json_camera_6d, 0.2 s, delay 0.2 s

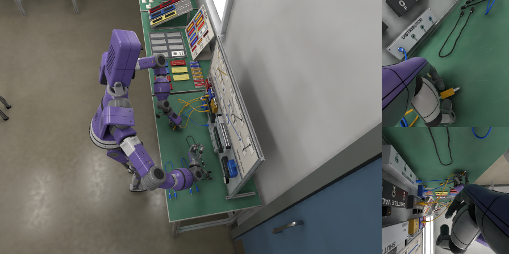R 60 99 1522, 40 -91 13, -49 -9 87, 6, tips 18 32 106, 18 62 107, 6 44 74, -10 41 66. L -114 2 1838, -7 54 84, -92 -37 16, 12, tips 18 -28 107, 18 -66 108, 7 -44 74, -10 -40 66. Base. Camera 1576, 8 -52 -85
{"right": {"position": [0.060, 0.099, 1.522], "rotation": [0.775, 0.413, 0.478, -0.486, -0.093, 0.869], "gripper": 0.006, "thumb": [0.018, 0.032, 0.106], "index": [0.018, 0.062, 0.107], "middle": [0.006, 0.044, 0.074], "ring": [-0.010, 0.041, 0.066]}, "left": {"position": [-0.114, 0.002, 1.838], "rotation": [-0.395, 0.758, -0.519, -0.916, -0.368, 0.160], "gripper": 0.012, "thumb": [0.018, -0.028, 0.107], "index": [0.018, -0.066, 0.108], "middle": [0.007, -0.044, 0.074], "ring": [-0.010, -0.040, 0.066]}, "base": [0.000, 0.000, 0.000]}

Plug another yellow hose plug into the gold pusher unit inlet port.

{"right": {"position": [0.060, 0.099, 1.523], "rotation": [0.775, 0.413, 0.478, -0.486, -0.093, 0.869], "gripper": 0.007, "thumb": [0.017, 0.031, 0.107], "index": [0.018, 0.063, 0.108], "middle": [0.006, 0.044, 0.075], "ring": [-0.010, 0.041, 0.066]}, "left": {"position": [-0.114, 0.001, 1.838], "rotation": [-0.395, 0.758, -0.519, -0.916, -0.368, 0.159], "gripper": 0.004, "thumb": [0.018, -0.033, 0.107], "index": [0.018, -0.059, 0.108], "middle": [0.007, -0.044, 0.074], "ring": [-0.010, -0.040, 0.065]}, "base": [0.000, 0.000, 0.000]}
